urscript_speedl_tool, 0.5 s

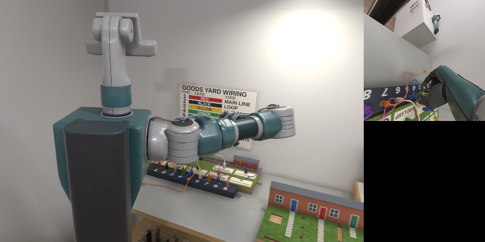R 81 533 1135, -20 91 36, -89 -2 -46, 13, tips 15 27 124, 15 67 125, 6 43 74, -10 40 66, -22 39 60. Camera 675, 1 30 95, 100 -2 0

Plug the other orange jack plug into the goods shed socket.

speedl(in_tool([-0.042, 0.083, 0.021, 0.27, 0.49, 0.86]), a=5)
rq_move(220)
set_thumb([0.000, 0.000, 0.000])
set_index([0.000, 0.000, 0.000])
set_middle([0.000, 0.000, 0.000])
set_ring([0.000, 0.000, 0.000])
set_little([0.000, 0.000, 0.000])
